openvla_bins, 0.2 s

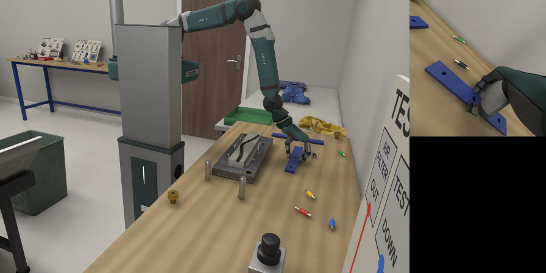R 365 79 1127, -3 93 36, 90 18 -39, 30, tips 15 21 124, 21 65 126, 4 66 125. Base. Camera 490, 4 -93 -36

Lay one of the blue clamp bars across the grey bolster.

128 115 123 128 128 128 40 128 128 128 128 128 128 128 128 128 128 128 128
